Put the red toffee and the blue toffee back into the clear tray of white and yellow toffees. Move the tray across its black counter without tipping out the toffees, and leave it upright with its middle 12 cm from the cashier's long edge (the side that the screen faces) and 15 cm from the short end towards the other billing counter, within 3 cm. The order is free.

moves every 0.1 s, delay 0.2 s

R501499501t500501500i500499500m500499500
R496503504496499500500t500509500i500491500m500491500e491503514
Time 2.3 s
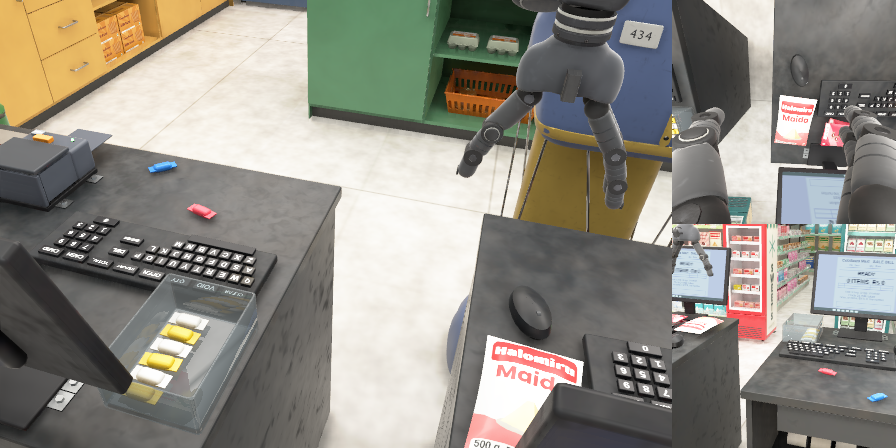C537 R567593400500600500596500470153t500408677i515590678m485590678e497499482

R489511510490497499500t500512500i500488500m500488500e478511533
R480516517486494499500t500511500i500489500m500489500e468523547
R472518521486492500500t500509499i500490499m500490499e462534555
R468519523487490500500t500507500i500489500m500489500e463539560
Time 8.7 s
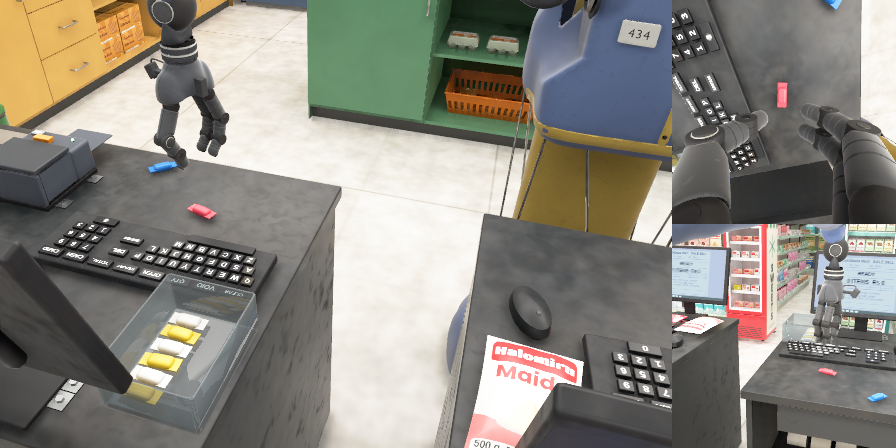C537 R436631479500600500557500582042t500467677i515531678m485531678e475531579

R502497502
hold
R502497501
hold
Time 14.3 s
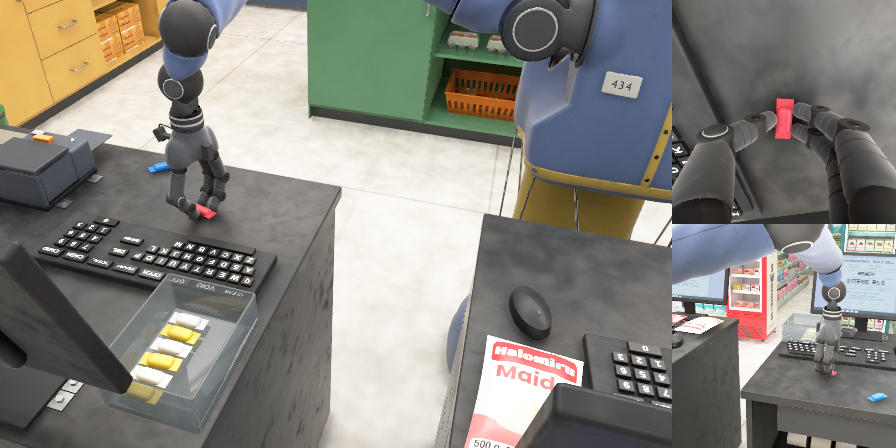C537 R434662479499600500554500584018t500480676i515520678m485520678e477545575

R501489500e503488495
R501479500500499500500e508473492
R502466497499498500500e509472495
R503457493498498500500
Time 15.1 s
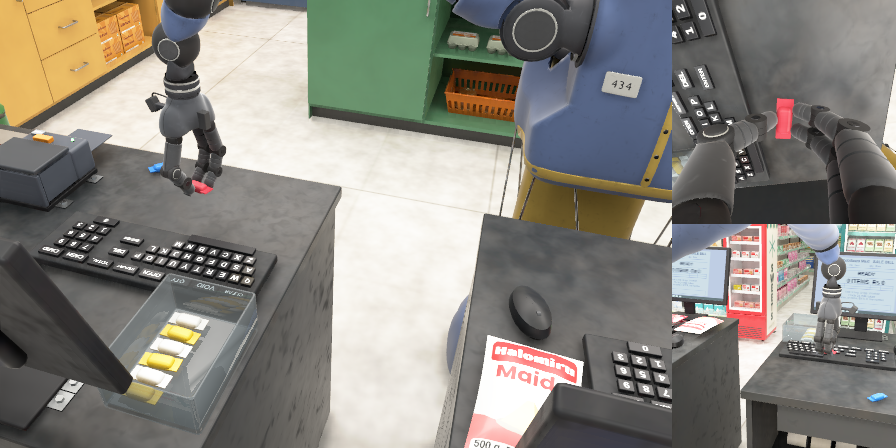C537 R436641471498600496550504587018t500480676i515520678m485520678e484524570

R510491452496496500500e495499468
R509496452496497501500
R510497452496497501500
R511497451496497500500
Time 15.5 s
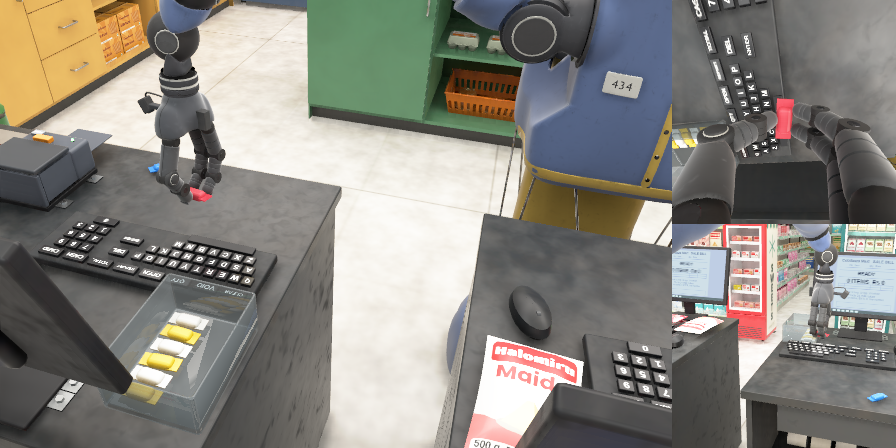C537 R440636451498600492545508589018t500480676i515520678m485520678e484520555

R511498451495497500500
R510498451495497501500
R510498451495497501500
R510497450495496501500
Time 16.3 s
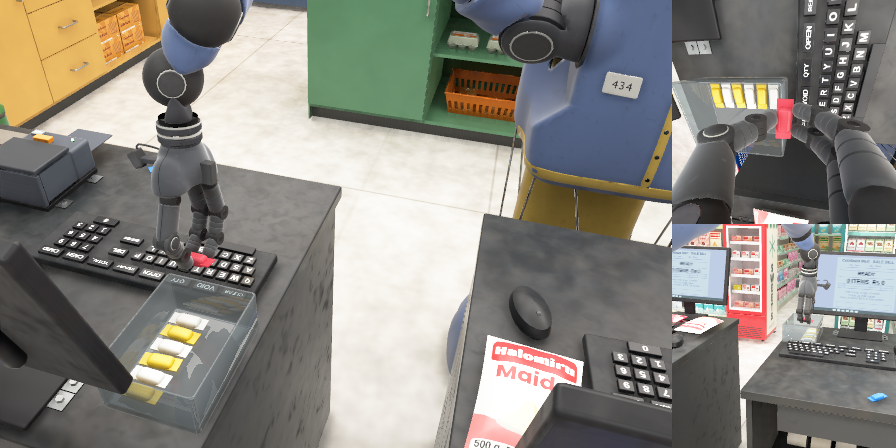C537 R449636406498599483536516592018t500480676i515520678m485520678e486518522

R509497453495497501500e504507464
R509496454496497501500e506506464
R508497461496497501500
R506497468
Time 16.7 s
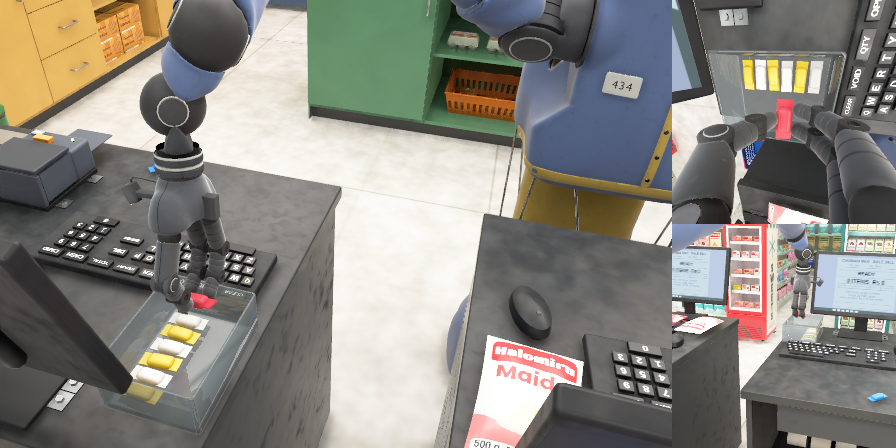C537 R453637385499598478531521593018t500480676i515520678m485520678e489520507

R504497478497499501500
R503498486
R502498494
hold
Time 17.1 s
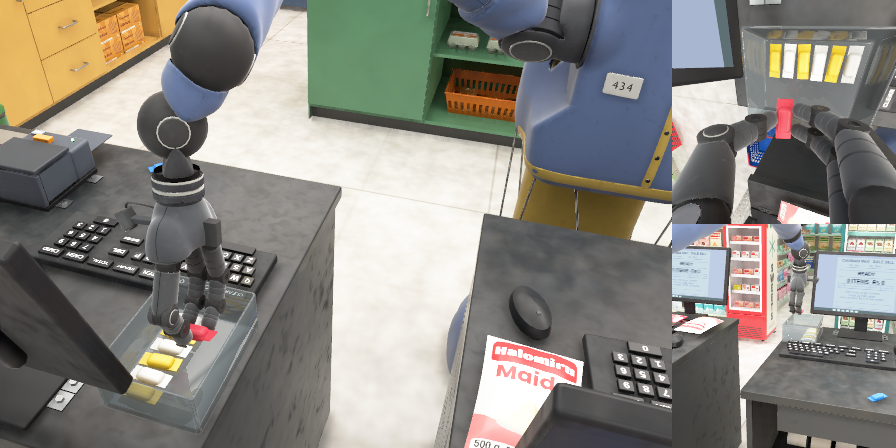C537 R455637374499597476529524593018t500480676i515520678m485520678e491521499

R501497501499500500500
hold
R501499501
R499505500
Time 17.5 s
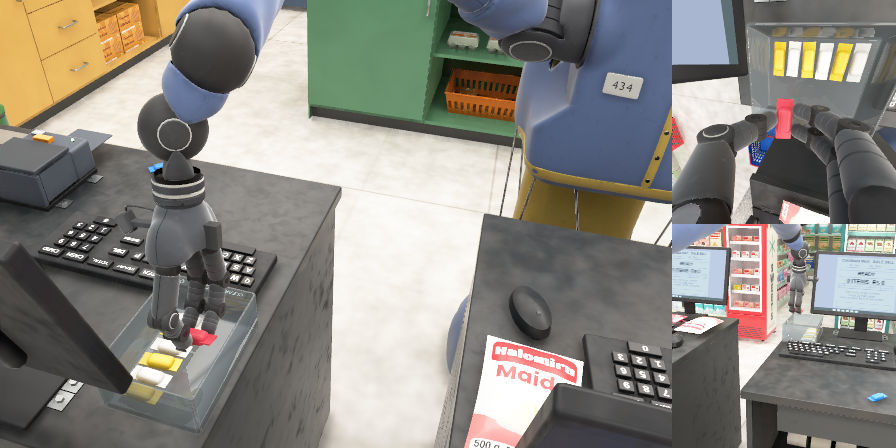C537 R455636374499597475529525593018t500480676i515520678m485520678e491521499

R497513499
R495522499
R495529500499499500500
R498530501
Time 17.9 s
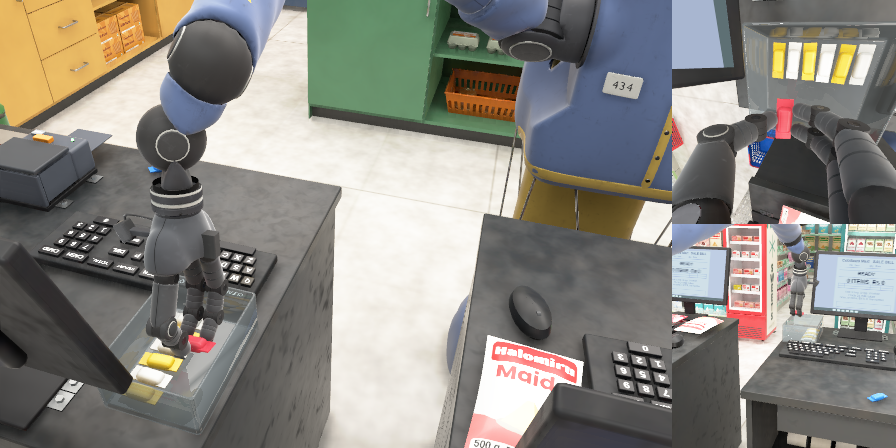C537 R453642373499597475529524593018t500480676i515520678m485520678e490524497

R500527501
R501522501e493518494
R502517501e494517495
R501512501
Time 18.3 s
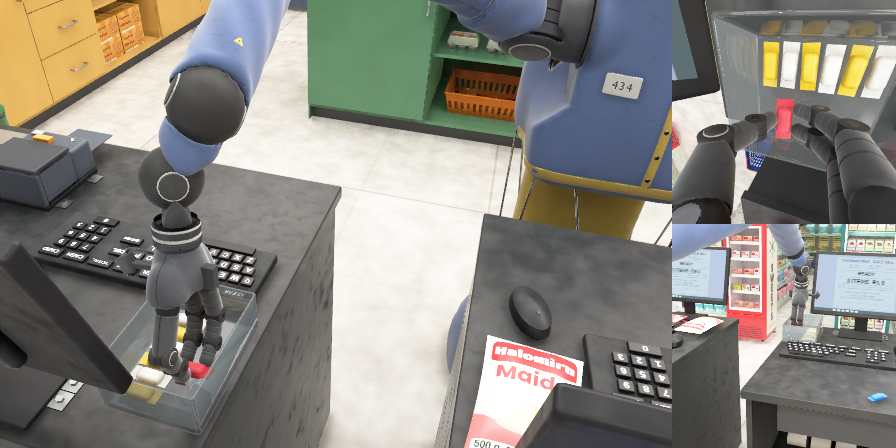C537 R452655373499597475528525593018t500480676i515520678m485520678e487530495

R501508501
hold
R502500501
hold
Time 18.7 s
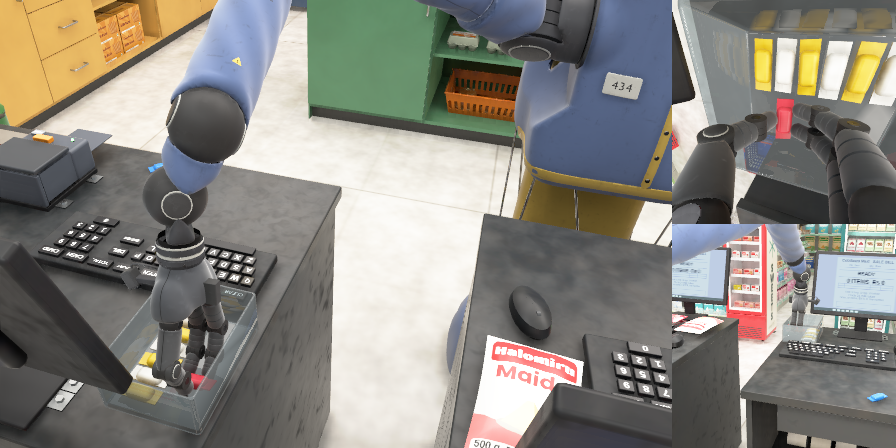C537 R452660373499597474528525593018t500480676i515520678m485520678e486533495

hold
Rt500505499i500496499m500496499
Rt500502500i500498500m500498500
R501497500t500499500i500501500m500501500
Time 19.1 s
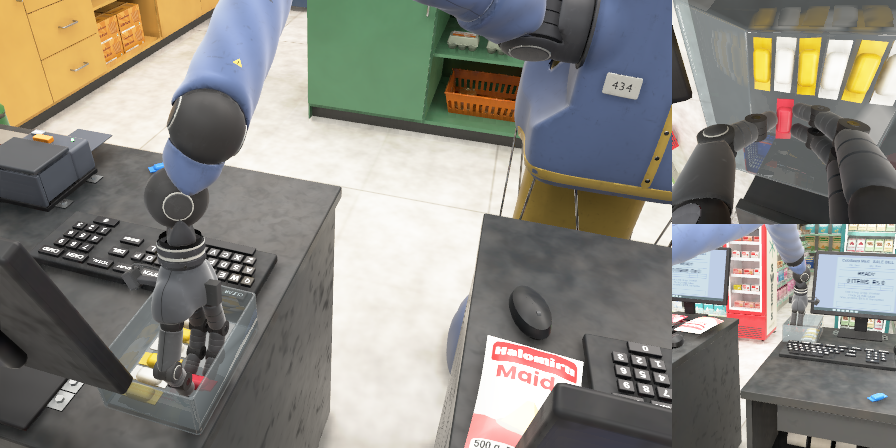C537 R452660373499597474528525593018t500480676i515520678m485520678e486533495

Rt500498500i500502500m500502500
Rt500497500i500504500m500504500
Rt500496500i500505500m500505500
R501498501t500494500
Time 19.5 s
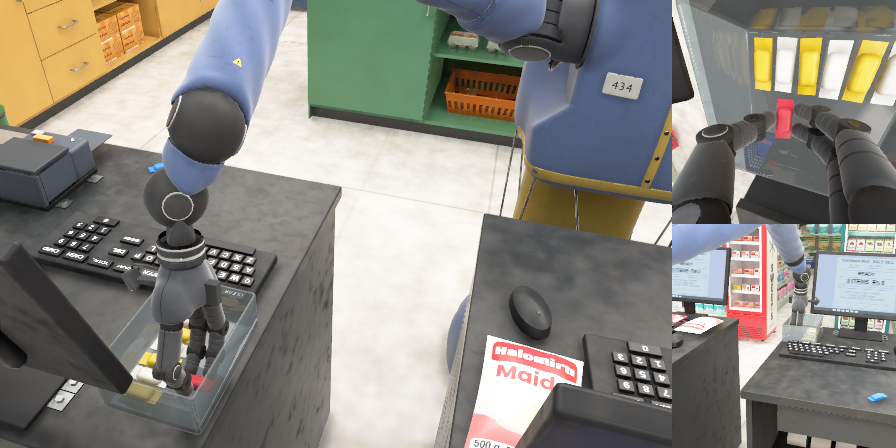C537 R452660373499597474528525593022t500478677i515522678m485522678e487533495

Ri500503500
hold
Rm500501500
R501497501
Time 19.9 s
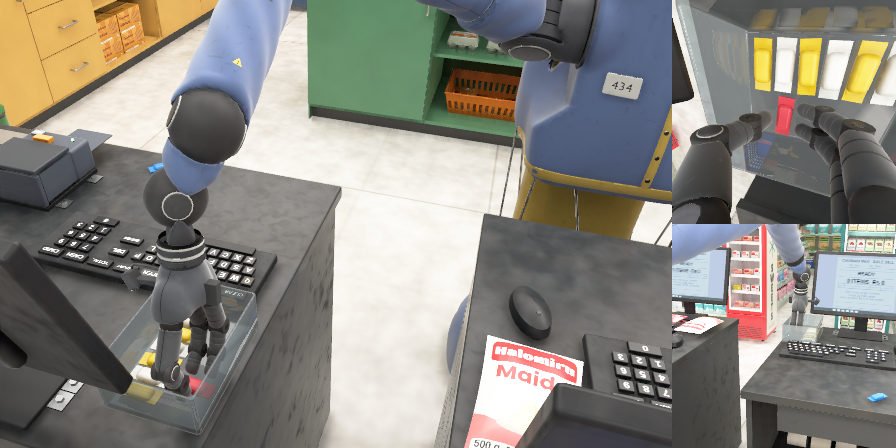C537 R452660373499597474528525593032t500472677i515526678m485526678e486533495

R501492501
R501485502
R500475504501502500500
R498469506502503500500
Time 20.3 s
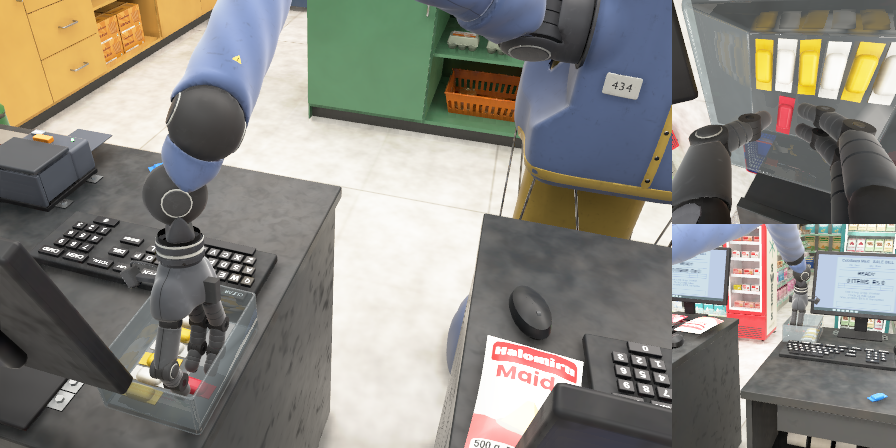C537 R452657373499597474528525593033t500472677i515527678m485527678e487531495

R496468509504507500500
R494472511507511499500
R493475513508513498500
R493477513508513498500
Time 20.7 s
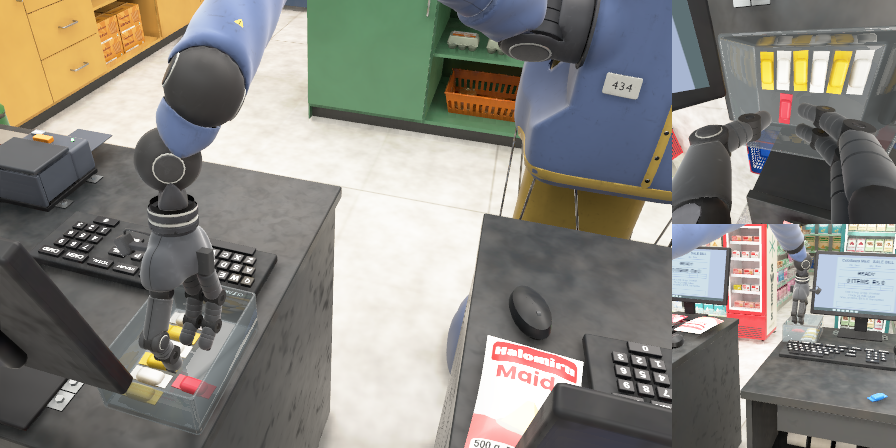C537 R450645377497598480538520590033t500472677i515527678m485527678e490525496

R493479512507511499500
R496484509506510499500
R499491505503519498500e500507489
R500496502501529498500e493515495
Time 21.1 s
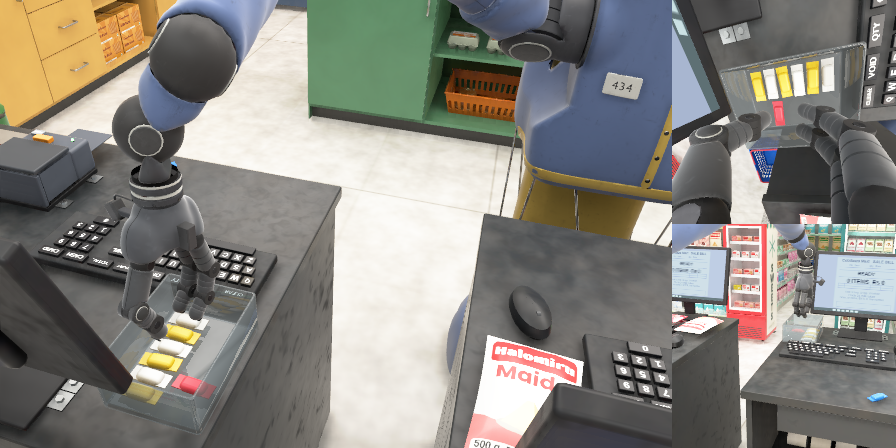C537 R447637382497599489553510584033t500472677i515527678m485527678e494520492

R500499501500537497500
R501499501499541496500
R502498500499542496500
R502497501499542496500
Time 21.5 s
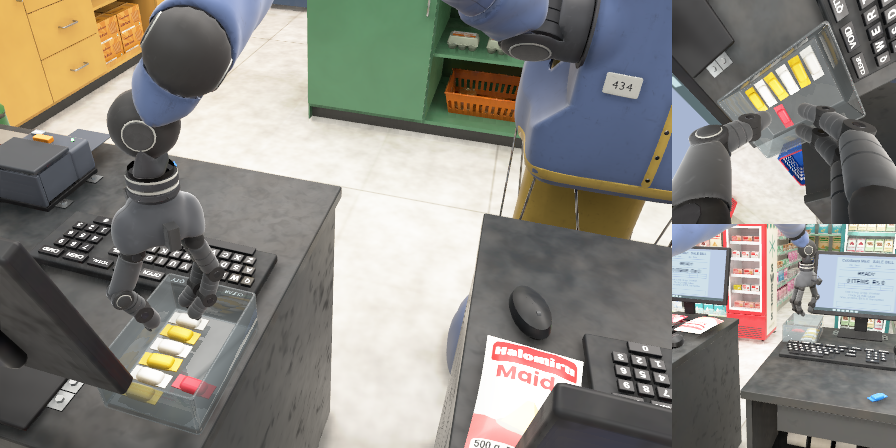C537 R447637382497599490589507546033t500472677i515527678m485527678e491525493

R502498501500539497500
R501499501500534497500
R501498500499527497500
R501498501499520498500e495513497
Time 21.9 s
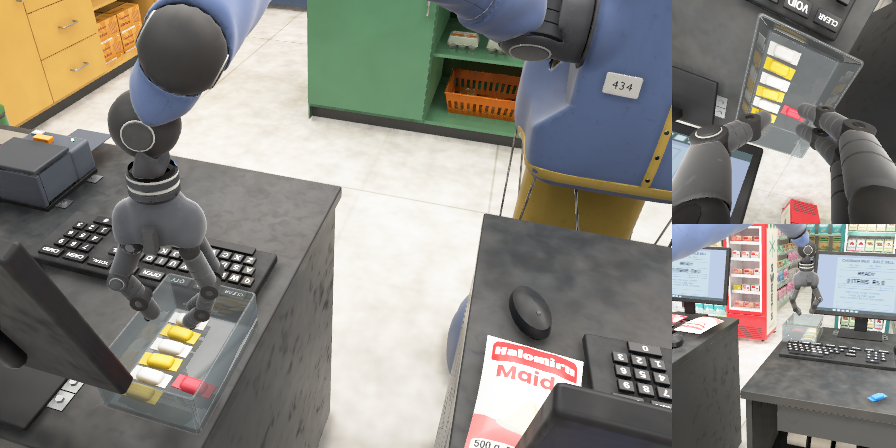C537 R447636382497600491599502489033t500472677i515527678m485527678e489530493

R502498501500510499500
hold
R501497500
hold
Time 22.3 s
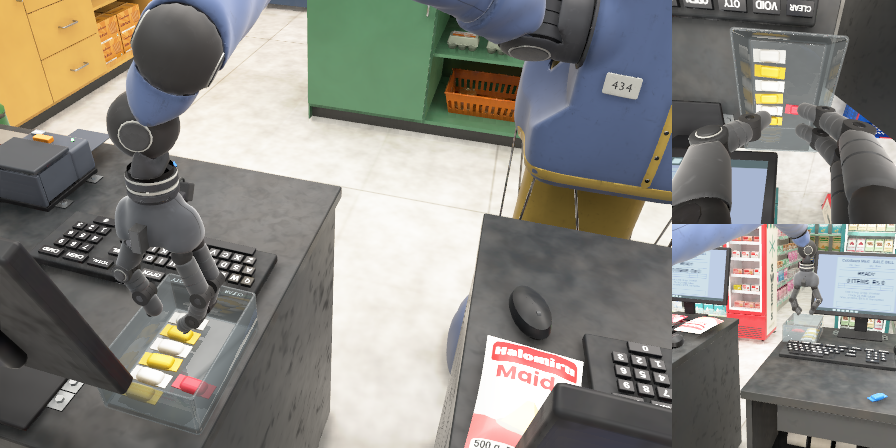C537 R447637382498600491596500471033t500472677i515527678m485527678e487532494

hold
hold
Rt500495501i500505501m500505501
Rt500472504i500528503m500528503
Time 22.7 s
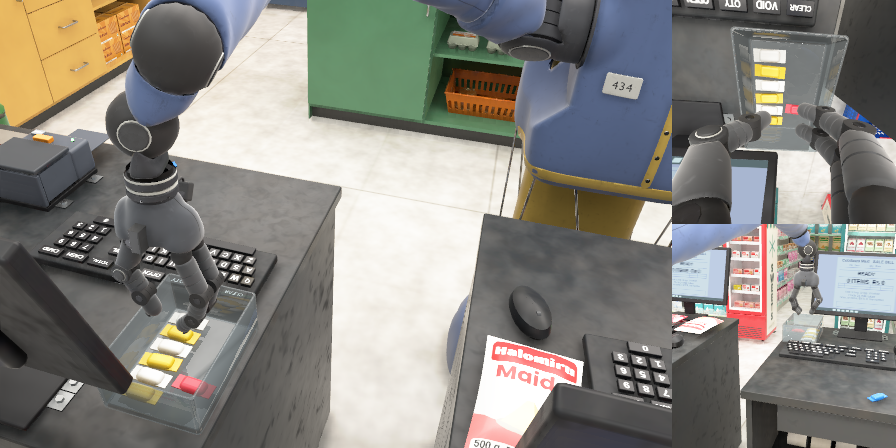C537 R447636382498600491596500471033t500472677i515527678m485527678e487532493

Rt500442499i500560498m500560498
Rt500426486i500569490m500569490
Rt500438479i500557485m500557485
Rt500461479i500540482m500539482
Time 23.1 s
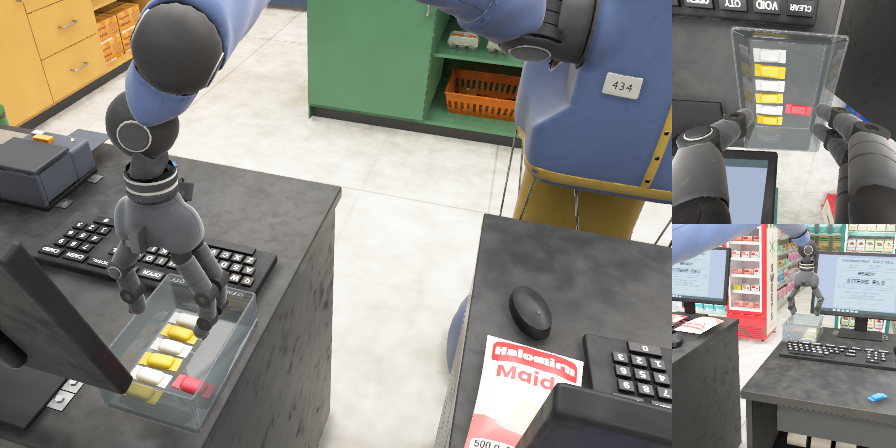C537 R447636382498600491596500471109t500434680i515564681m485565682e487532493

Rt500482487i500524486m500524486
Rt500493495
Rt500495496m500506496
Rt500498498
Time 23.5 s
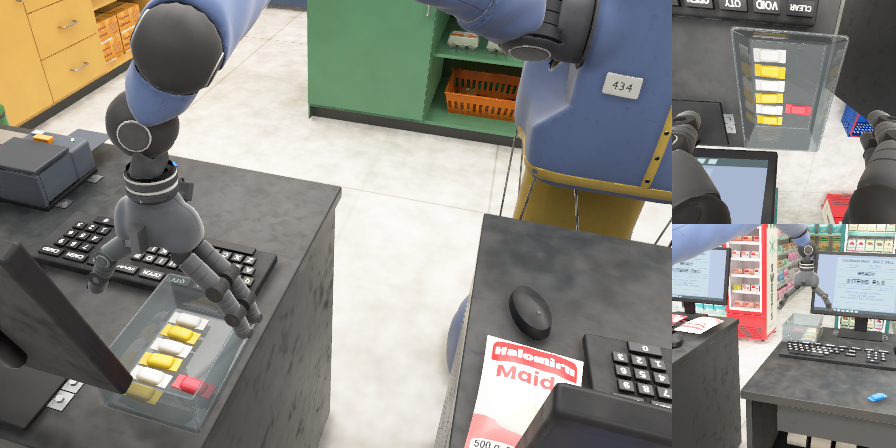C537 R447636382498600491596500471153t500384660i515615662m485615662e487532493

R502499501t500505504i500497502m500497502
R503505501t500513511i500488508m500488508
R503513502499500501500i500487509m500487508
R502520503t500512510i500489508m500489507
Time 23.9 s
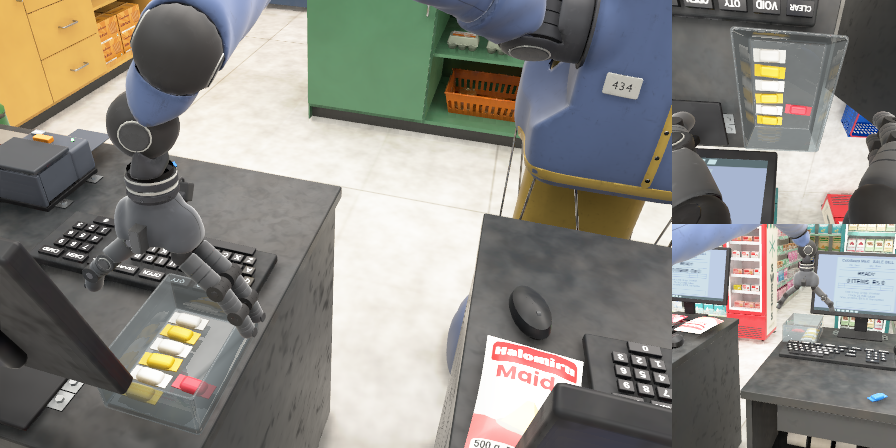C537 R447637382498600491596500471153t500386661i515614663m485615662e487532493

R502524502t500512508i500490507m500491506
R502522501500501500500t500507504m500489507
R502515501t500506503i500493504m500495503
R502506501i500495503m500495503
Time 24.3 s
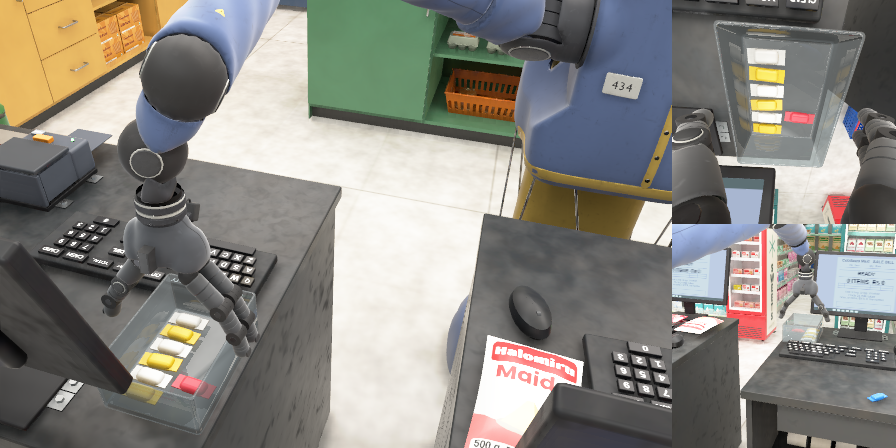C537 R447648383497600491596500471153t500400672i515601672m485602671e485537494

Rt500499500i500498501m500501500
Rt500501501i500497502m500499501
Ri500499501m500498502
Rt500502501i500496502m500497501
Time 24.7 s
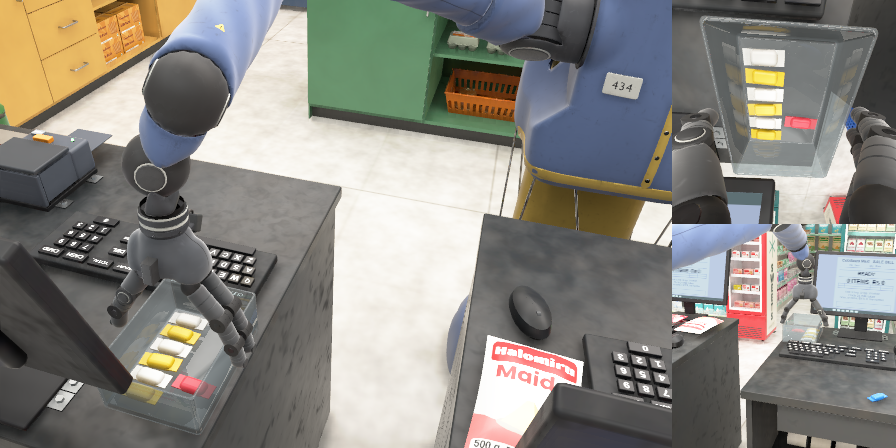C537 R447650383497599491596500470153t500401673i515597674m485599673e485538494

Rt500505503i500494503m500495503
Ri500494502m500494503
R501498501i500495502m500497502
Rt500503501i500496501m500496502
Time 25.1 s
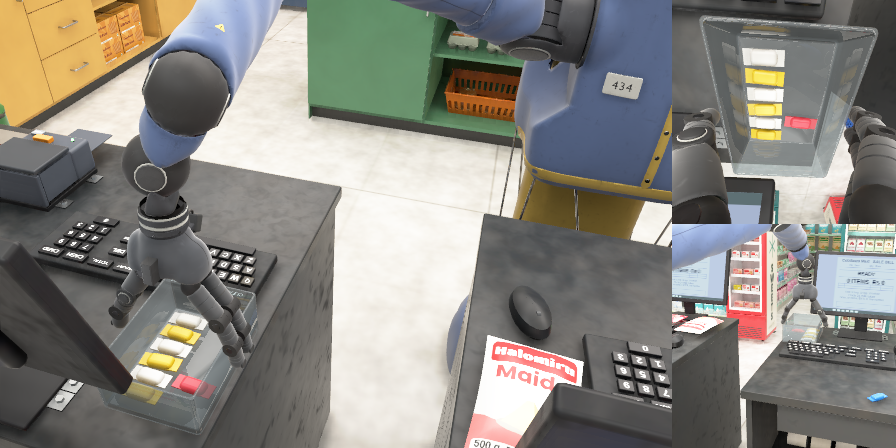C537 R447650383497599490596500470153t500406675i515592677m485594676e485538494

Rt500503501i500494501m500496502
Rt500503500m500496501
Rt500503500i500495500m500496501
Rt500504500i500501500m500495500
